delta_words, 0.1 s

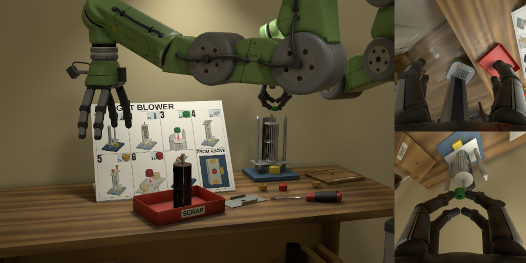R 260 194 1618, 10 88 46, -98 0 22, 17, tips 18 -17 146, 18 16 146, -18 8 143, -18 -8 143. L -202 185 1074, 0 100 0, 30 0 96, 126, tips 18 74 147, 18 -74 147, -18 -74 147, -18 74 147. Base. Camera 1298, 0 18 98, 100 0 0

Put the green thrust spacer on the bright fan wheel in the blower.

R left 4 down 7 away 12 ccw 1 close 15t500509497i500486495m500495498r500505498 L right 0 B500500500
